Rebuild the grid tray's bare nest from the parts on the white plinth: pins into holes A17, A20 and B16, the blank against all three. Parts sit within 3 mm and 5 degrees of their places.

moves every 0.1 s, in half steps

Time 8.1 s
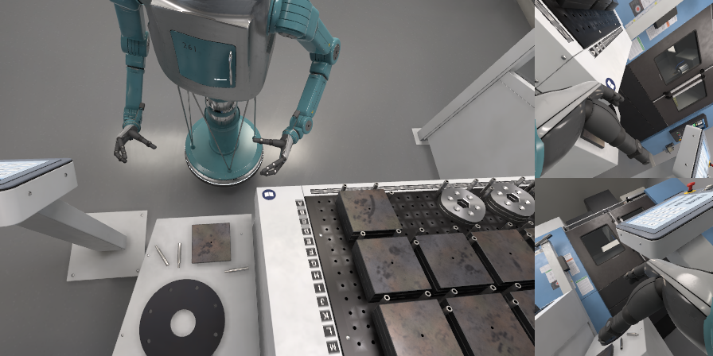C568 R407751369571494430435458437096t515488623i521606624m504606625e399718465 L516727359405487472473491596096t515512623i521394624m504394625e573701456

hold
Lm500502500
Li498500500m500519499
Li496500500m500544485
Li495500500m501555462
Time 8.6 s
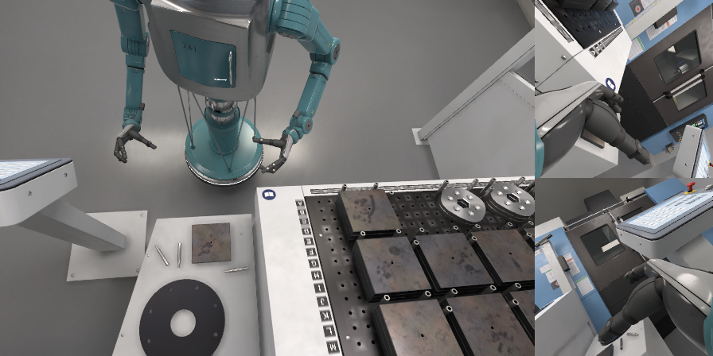C568 R407751369571494430435458437096t515488623i521606624m504606625e399718465 L516727359405487472473491596086t515512623i518395624m504427618e573701456

Lm502541456
Li498500500
Lm501504487
Lm501502493
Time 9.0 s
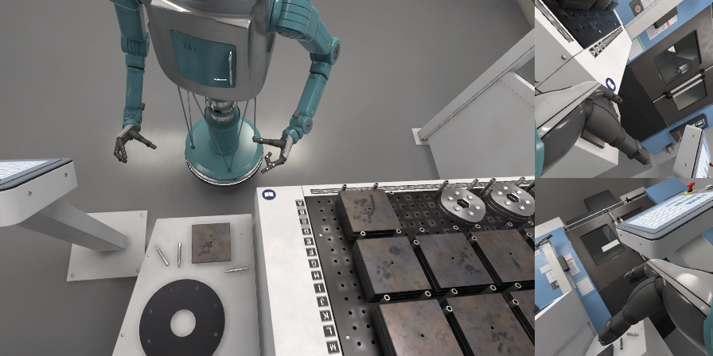C568 R407751369571494430435458437096t515488623i521606624m504606625e399718465 L516727359405487472473491596072t515512623i516395624m506456579e573701456

Lm500500495
Rm500498500
Ri498500500m500481499
Ri496500500m500456485
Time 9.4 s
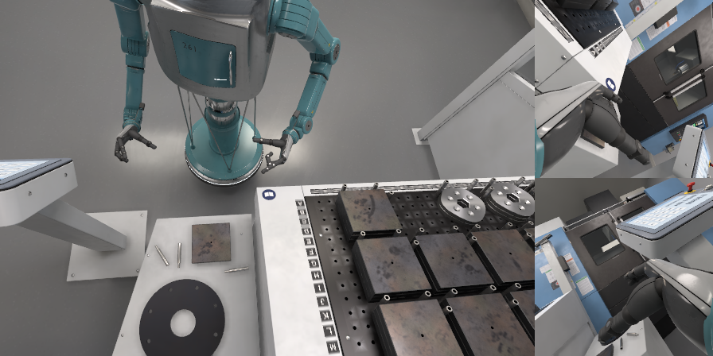C568 R407751369571494430435458437096t515488623i520606624m504594625e399718465 L516727359405487472473491596072t515512623i516395624m506456574e573701456

Ri495500500m501445462
Rm502458456
Ri498500500m502482468
Rm501496487
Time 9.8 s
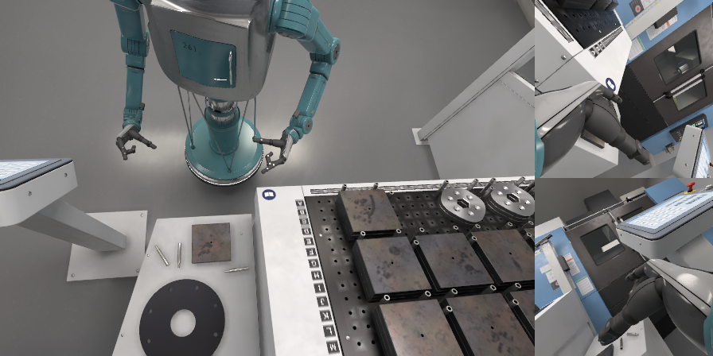C568 R407751369571494430435458437071t515488623i516604624m506544580e399718465 L516727359405487472473491596072t515512623i516395624m506456574e573701456

Rm500499494
Ri499499500m500500496
Rt500506501i499494501 Lt500494501i499506501
Rt500511501i500489501m500500498 Lt500489501i499511501
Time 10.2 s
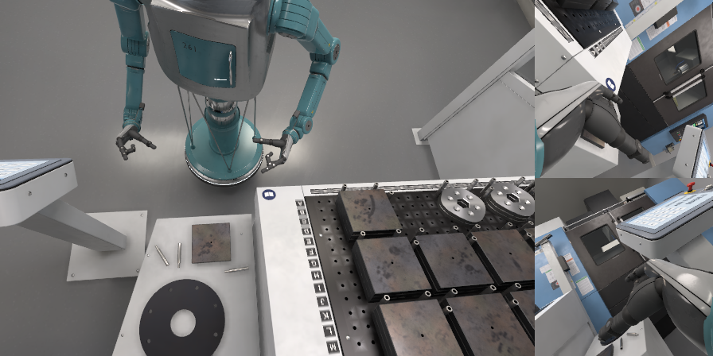C568 R407751369571494430435458437066t515491624i515601625m506544575e399718465 L516727359405487472473491596067t515509624i515399625m506456574e573701456

Rt500512501i500486498 Lt500488501i500512501
Rt500511499i500487493 Lt500489499i500512495
Rt500511493i500487485 Lt500489493i500513487
Rt500512486i501488485 Lt500488486i501513483
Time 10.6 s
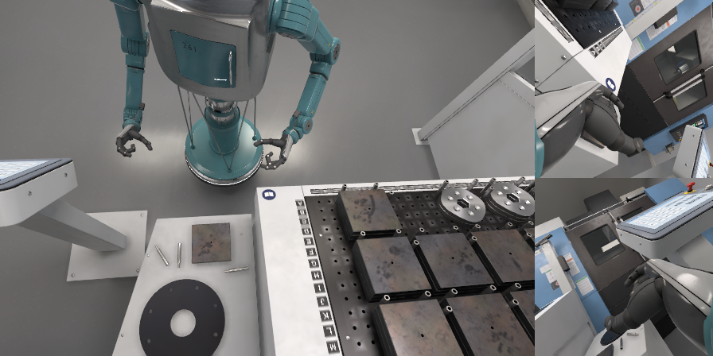C568 R407751369571494430435458437040t516507621i515581614m506544574e399718465 L516727359405487472473491596041t515493621i515418617m506456574e573701456

Rt500511484i501490490 Lt500489484i501510487
Rt501509488i502490496 Lt501491488i502510494
Rt501511494i501494499 Lt501489494i501510499
Rt501510498i501495500 Lt501490498i500505500
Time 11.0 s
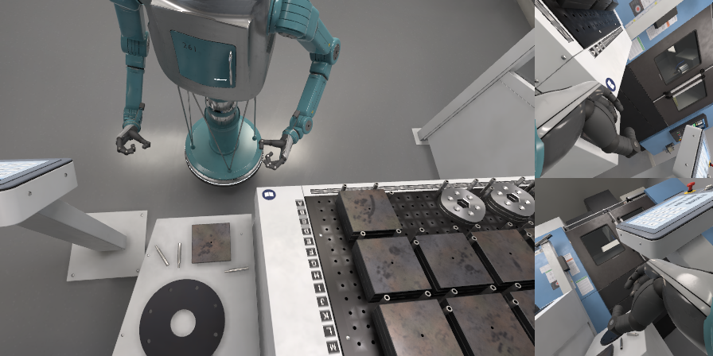C568 R407751369571494430435458437022t517520607i517570607m506544574e399718465 L516727359405487472473491596022t517480607i517430608m506456574e573701456

Rt500503499i500498499 Lt500496499i500504500
Rt500507498i501491497m500500497 Lt500499500
Rt500499500i500498500m501500500
Rt501502500m500500501 Lt500498500
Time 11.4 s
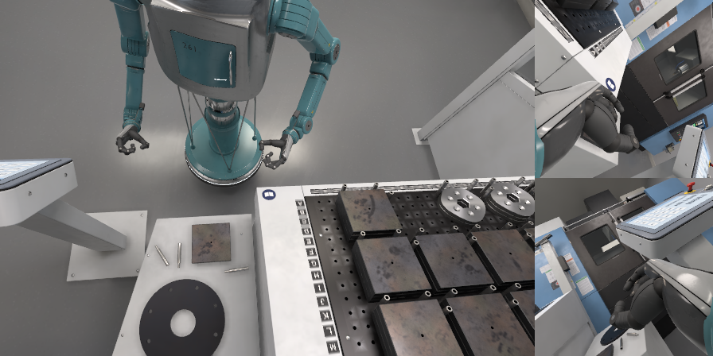C568 R407751369571494430435458437014t517525606i518565606m506543573e399718465 L516727359405487472473491596017t517477606i517432608m506456574e573701456

Rt501504499i501496499m500500501 Lt500499499i500502499
Rt501513496i502488495m500500497 Lt501495498i501506498m500500497
Rt500501500i500499500m499500500 Lt500499500i500501500m501500500
Rt500496502i499506503m500500501 Lt501495499i501504499m500500498
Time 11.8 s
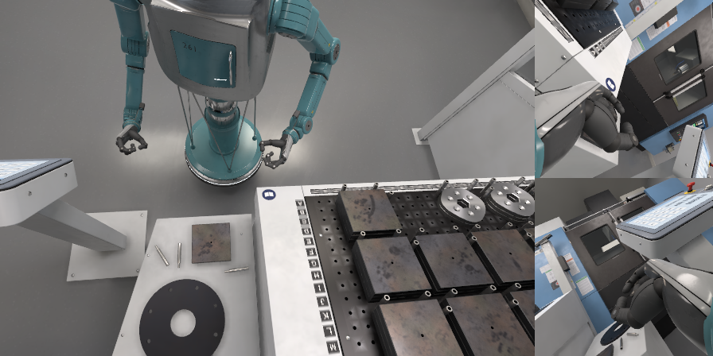C568 R407751369571494430435458437005t518532604i518561605m506543573e399718465 L516727359405487472473491596013t517473606i518435607m506456573e573701456

Lt500500501i499497501m500500502
Lt500501501
hold
hold
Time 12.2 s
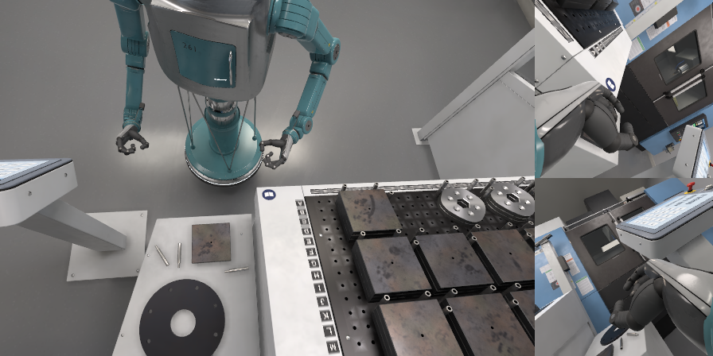C568 R407751369571494430435458437014t518526606i518567608m506543574e399718465 L516727359405487472473491596014t517473606i517433607m506456574e573701456

R500510500e493508500 L500510500e513502492
R500526500e484522499 L500526500e525510483
R500544500e481536497 L501544498e529522478
R500554500e484542492 L500554500e524530475
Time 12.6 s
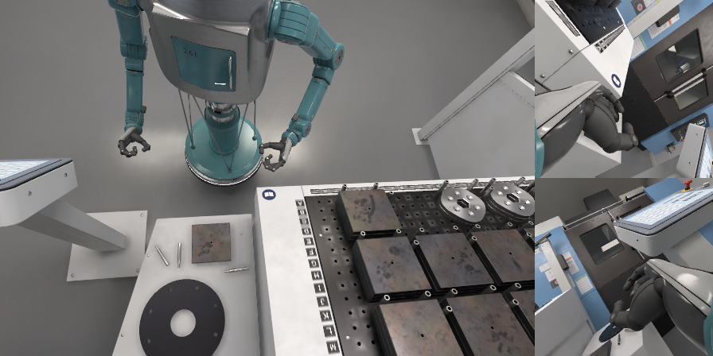C568 R407758369571494430435458437014t518526606i518567608m506543574e396722465 L516734359405487472473491596014t517474606i517433607m506456574e576703453

R500558500e486544488 L500558500e519532474
R500552500e488542492 L500550500500500500500e516532479
R500546500e488540500 L498544499e514530483
R500544500e488540500 L500544500e514530483
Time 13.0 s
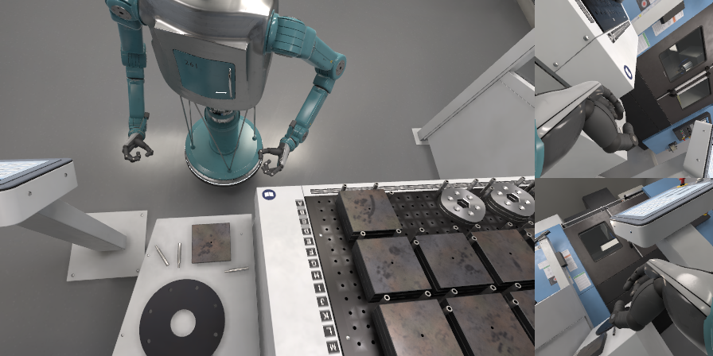C568 R407769369571494430435458437014t518526606i518567608m506543574e394731463 L516745359405488472473491596014t517474606i517433607m506456574e580710449

R500542500e487540498 L500542500e515530481
R498532499e484536506 L500532500e517524482
R501518498e485524509 L500518500e520512484
R500504500 L500506500e513502487
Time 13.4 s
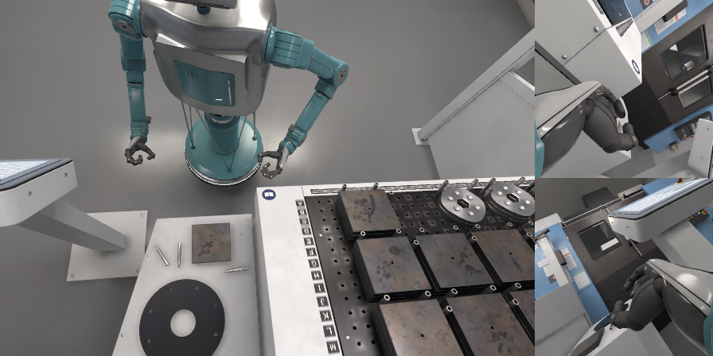C568 R407774368571494430435458437014t518526606i518567608m506543574e391738463 L516750359405488472473491596014t517474606i517433607m506456574e584715445

hold
hold
L500502500
hold
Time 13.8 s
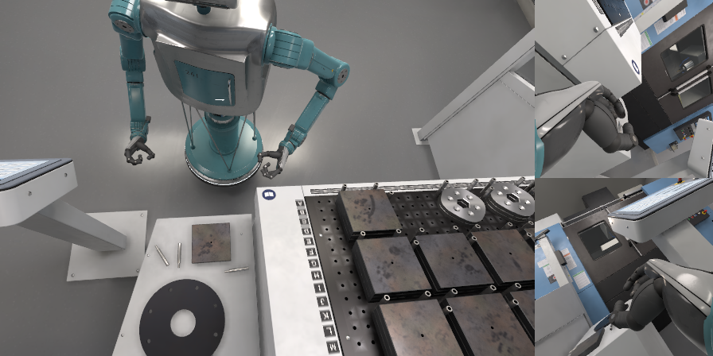C568 R407774369571494430435458437014t518526606i518567608m506543574e390738463 L516750359405487472473491596014t517474606i517433607m506456574e584715444

B500499498
B498495487
B495488470
B493482457
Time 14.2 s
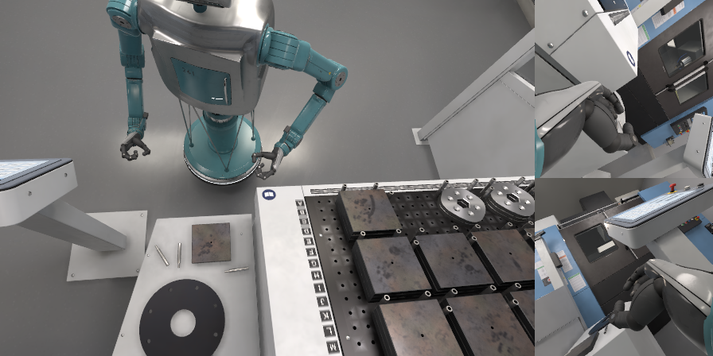C568 R402774373568494427432458440014t518526606i518567608m506543574e389738468 L510750358404487476477491597014t517474606i517433607m506456574e582715441

B492481456
B494485466
B498493483
B502498491
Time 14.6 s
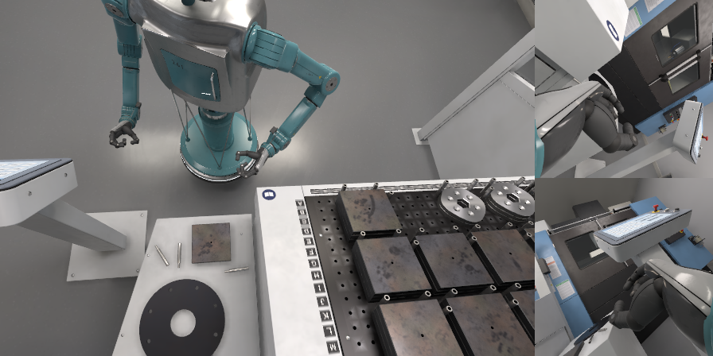C568 R388774385561494421427458447014t518526606i518567608m506543574e385738481 L494750359402488486487491599014t517474606i517433607m506456574e574715434

B506498484
B510495469
B514492455
B517489445
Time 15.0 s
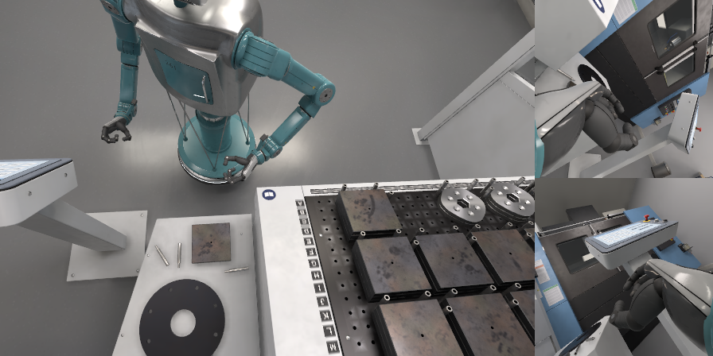C568 R377774390552494415421458455014t518526606i518567608m506543574e384738485 L480750353401487497498491600014t517474606i517433607m506456574e568715422

B520488436
B521486430
B522485426
B523485425
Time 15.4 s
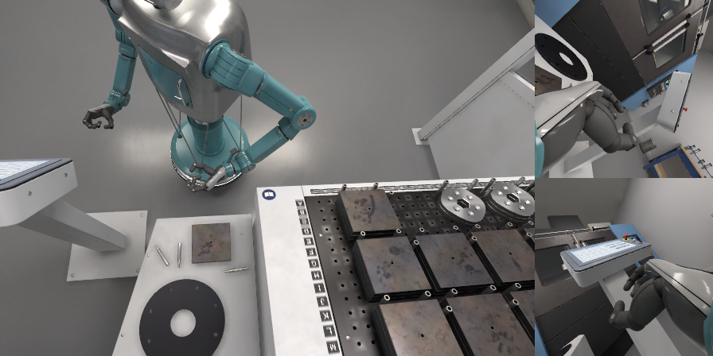C568 R358774402535495407414458470014t518526606i518567608m506543574e382738496 L452750347402487515516491598014t517474606i517433607m506456574e550715396

B523486426
B521487430
B519488436
B517489445
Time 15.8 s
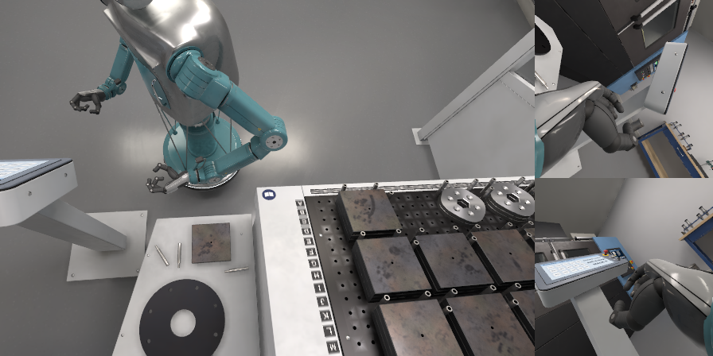C568 R339774421515494401410458489014t518526606i518567608m506543574e383738506 L420750347407487536537491593014t517474606i517433607m506456574e526715374

B514491455
B510494467
B506497479
hold
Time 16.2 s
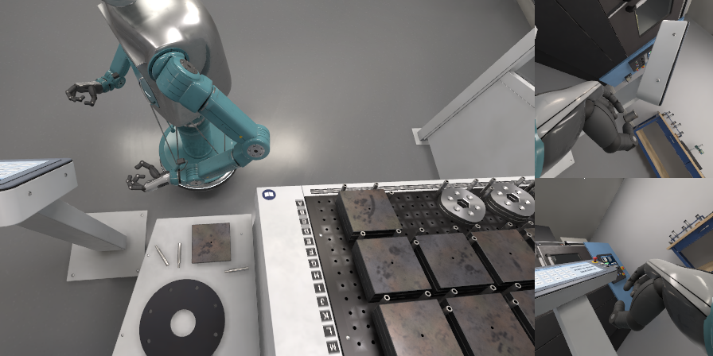C568 R331774432504494400409458499014t518526606i518567608m506543574e384738512 L403750349412487546547491588014t517474606i517433607m506456574e512715365

hold
hold
hold
hold
hold
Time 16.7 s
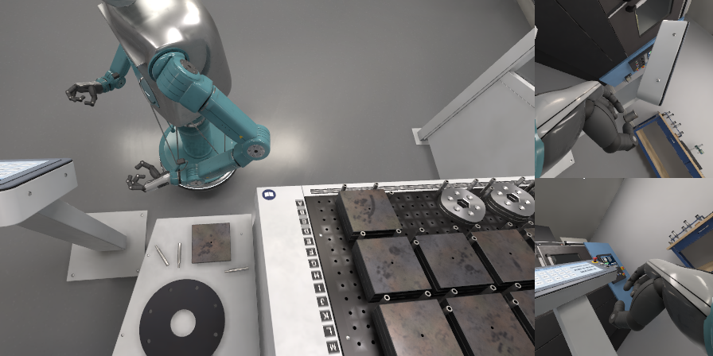C568 R331774431504494400409458499014t518526606i518567608m506543574e384738512 L404750349412488545547491588014t517474606i517433607m506456574e512715365

L499504494497498498500
L497512483490496493500
L491522466483492486500e493506493
L488532449473488480500e489508491
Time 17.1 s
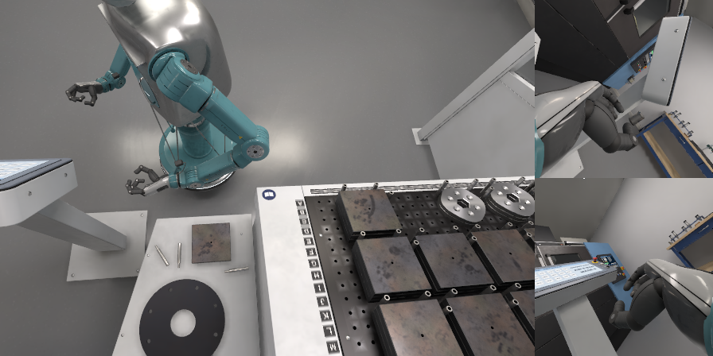C568 R331774431504494400409458499014t518526606i518567608m506543574e384738512 L403753346410495543544494590014t517474606i517433607m506456574e511715364

L487540432464486471500e487512491
L491548415459484464500e485514490
L495554399454482458500e480516487
L502558387449482450500e477516487
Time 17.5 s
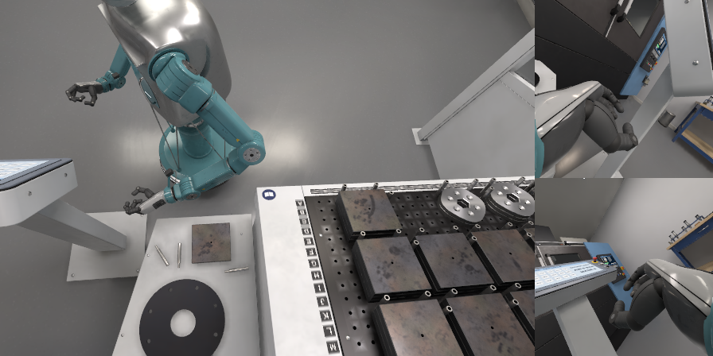C568 R331774431504494400409458499014t518526606i518567608m506543574e384738512 L401764328409528530534512593014t517474606i517433607m506456574e508718361

L511558378451482444500e475518486
L522554376453486440500e473520487
L531550377456490435500e471520486
L542544382462494434500e469518485
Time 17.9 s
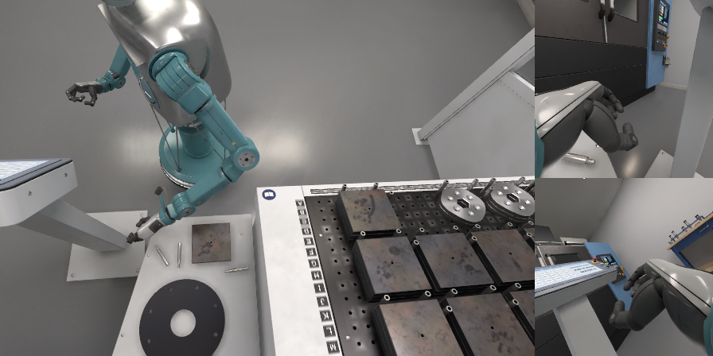C568 R331774431504494400409458499014t518526606i518567608m506543574e384738512 L405777302428569506535529589014t517474606i517433607m506456574e502721357

L550538391471500435500e468518484
L553532408478508438500e468516484
L552524424483512441500e467516485
L551516440489516447500e467514485
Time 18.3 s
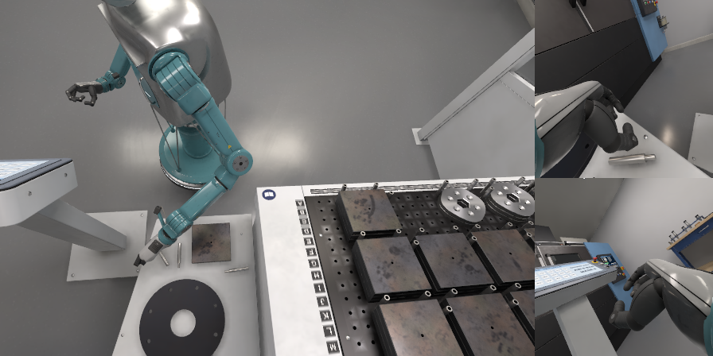C568 R331774431504494400409458499014t518526606i518567608m506543574e384738512 L419785280468594494553523582014t517474606i517433607m506456574e496724353

L547510454495522453500e469512485
L540506469499524461500e472510484
L533502479502526468500e474508485
L528500487504524476500e477506487
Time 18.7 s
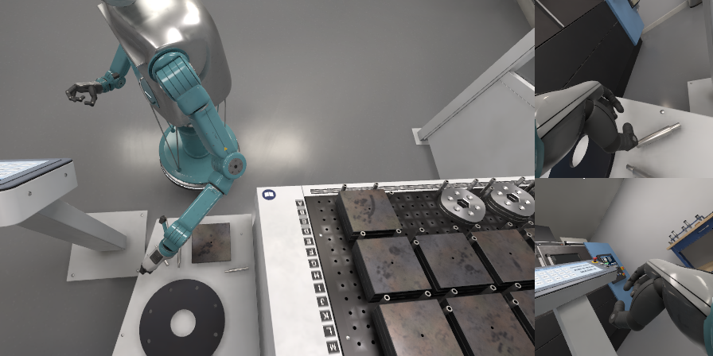C568 R331774431504494400409458499014t518526606i518567608m506543574e384738512 L428786274492600497570508571014t517474606i517433607m506456574e490726350

L520498492504522483500e482504488
L514496497503520488500e485502490
L508496498503514492500e488500492
L506498499501508496500
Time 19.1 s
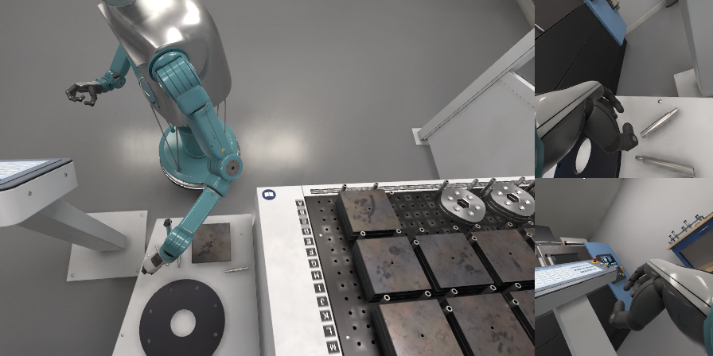C568 R331774431504494400409458499014t518526606i518567608m506543574e384738512 L431786273499600500579501562014t517474606i517433607m506456574e487727348

L501500498501504498500
L500500500
hold
hold
hold
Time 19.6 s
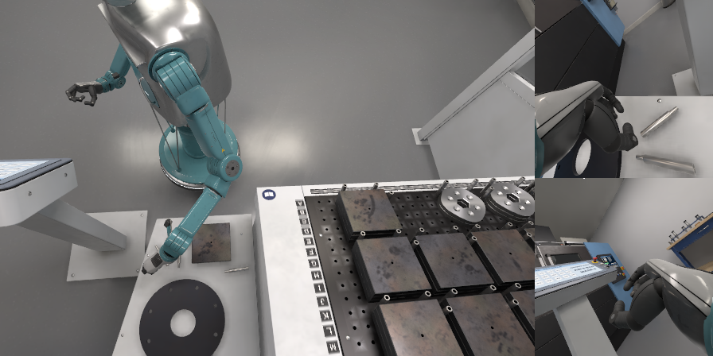C568 R331774431504494400409458499014t518526606i518567608m506543574e384738512 L431786273500600500579500561014t517474606i517433607m506456574e486726347

L498518513
L496538528500498500500
L494558534
L494564532
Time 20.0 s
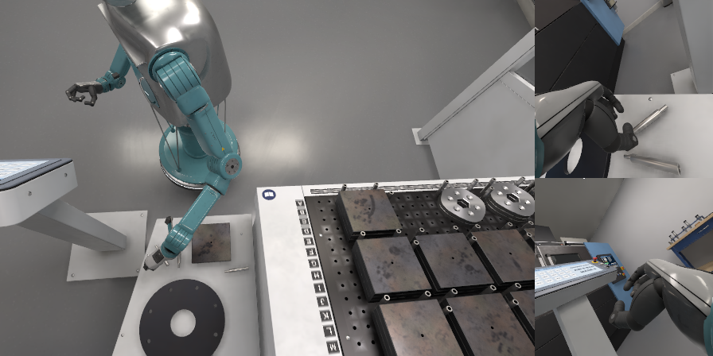C568 R331774431504494400409458499014t518526606i518567608m506543574e384738512 L430791277500600500579500561014t517474606i517433607m506456574e486729351

L497558519
L499544509
L499528502
L500516500
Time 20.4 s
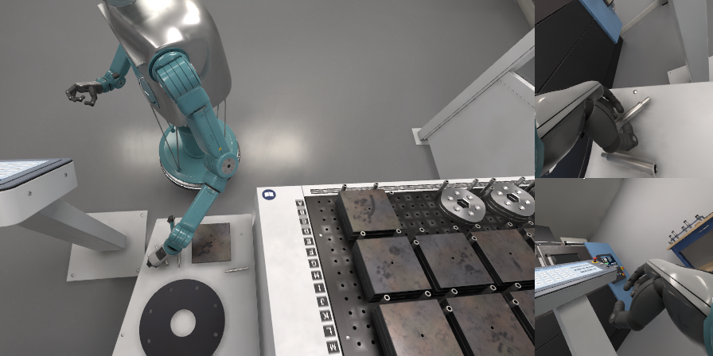C568 R331774431504494400409458499014t518526606i518567608m506543574e384738512 L430802281500600500579500562014t517474606i517433607m506456574e483731352

hold
L500502500
hold
Lt501495500i501505500
hold
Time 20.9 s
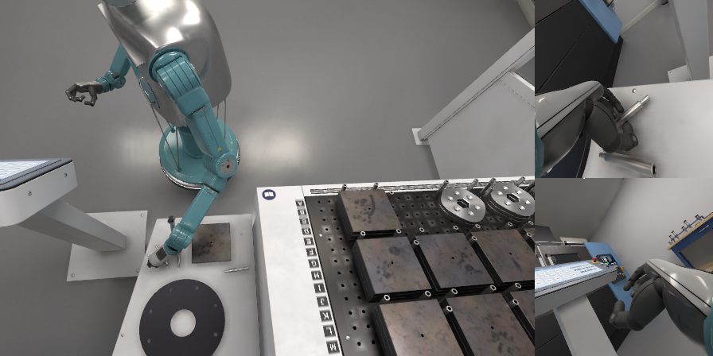C568 R331774431504494400409458499014t518526606i518567608m506543574e384738512 L430803280500600500579500562013t517473607i517434608m506456574e482731352

hold
Lt500498500i500505500
Li500505500
Lt500498500i500505500
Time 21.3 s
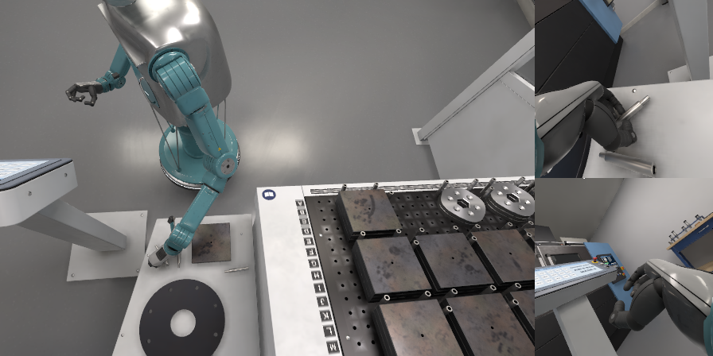C568 R331774431504494400409458499014t518526606i518567608m506543574e384738512 L430803280500600500579500562005t518468607i518440608m506456574e482731352

Lt500497500i501505500
Lt500496500i501505500
Lt500499499i500502499m500500499
Lt501496497i501504497m500500497
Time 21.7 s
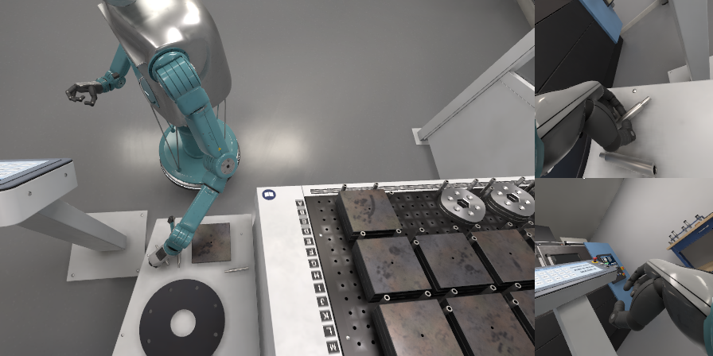C568 R331774431504494400409458499014t518526606i518567608m506543574e384738512 L429803280500600500579500562002t518467607i519443609m506456574e482731352

Lt501493495i501507495
Lt501492496m500500497
Lt501491496i502509495m500500497
Lm500500497
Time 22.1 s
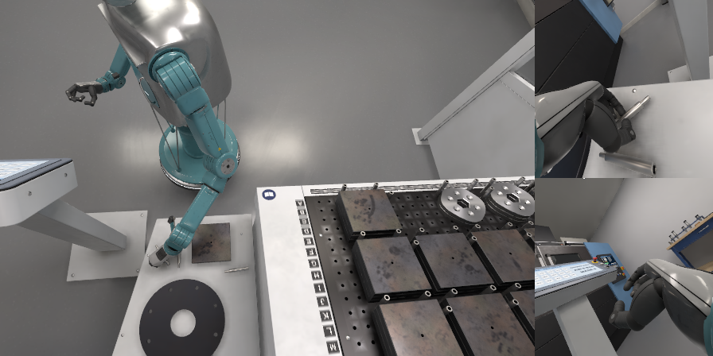C568 R331774431504494400409458499014t518526606i518567608m506543574e384738512 L430803280500600500579500562001t518466606i519443608m506456570e482731352

Lm500500497
Lm500500497
hold
Li500509495m500500497
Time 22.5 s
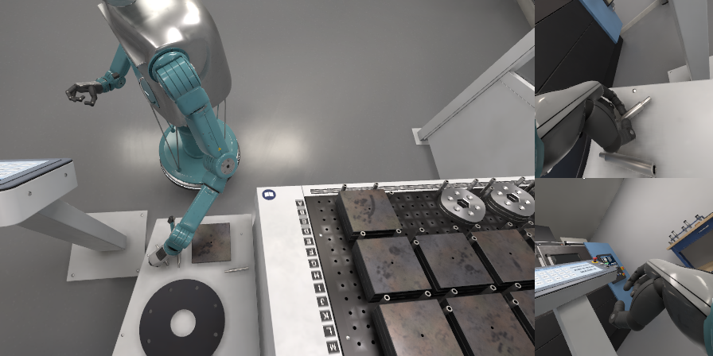C568 R331774431504494400409458499014t518526606i518567608m506543574e384738512 L430803280500600500579500562001t518466606i520443608m506456567e482731352

L500494500
L500486500m500500497
L500480500
L500476500
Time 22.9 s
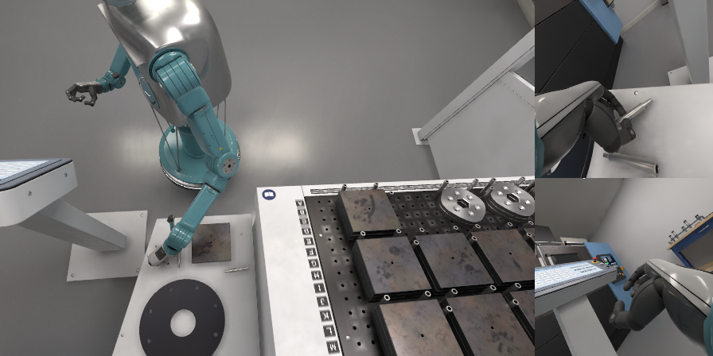C568 R331774431504494400409458499014t518526606i518567608m506543574e384738512 L430800281500600500579500562001t518466606i518443608m506456563e483731353

L501466498t500492496m500499499
L500454500e516496505
L497438508497504501500
L491432518494508501500
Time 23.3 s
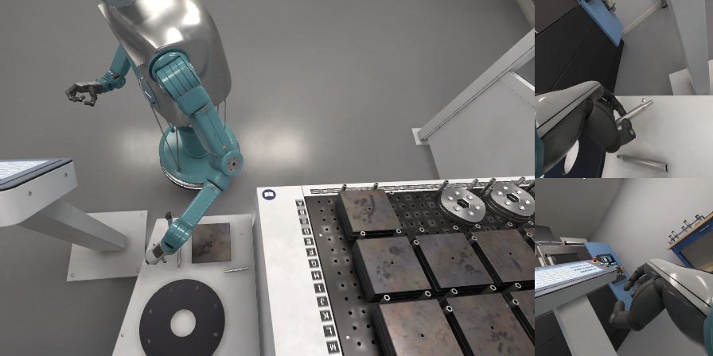C568 R331774431504494400409458499014t518526606i518567608m506543574e384738512 L429791281500600499579501561002t518466606i518443608m506455563e487730354

L483450534489518502500
L475476546483528503500
L470492552481532507500
L467494555481532507500
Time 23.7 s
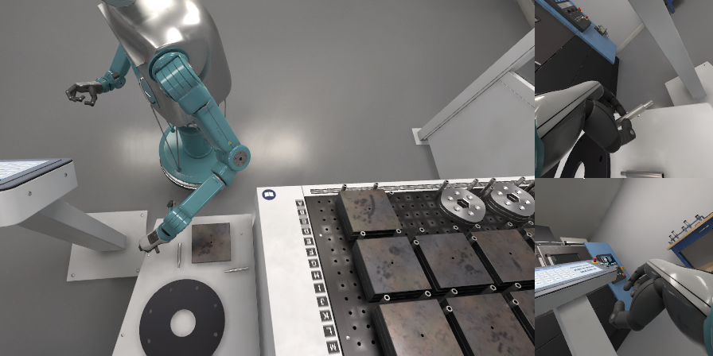C568 R331774431504494400409458499014t518526606i518567608m506543574e384738512 L424784290495599487590510543002t518466606i518443608m506455563e493728358

L467494555480532506500
L464494555480532506500
L465494554480532506500
L462494554481532507500e513496513
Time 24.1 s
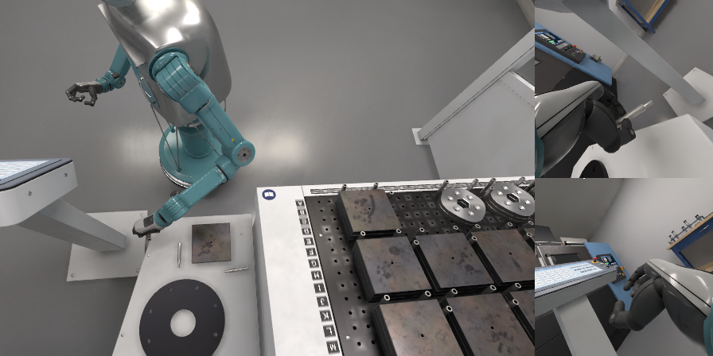C568 R331774431504494400409458499014t518526606i518567608m506543574e384738512 L416783301487596474596518520002t518466606i518443608m506455563e497728363

L463494552482532505500e511496509
L463494552480532506500
L465494554480532506500
L465496554480532506500
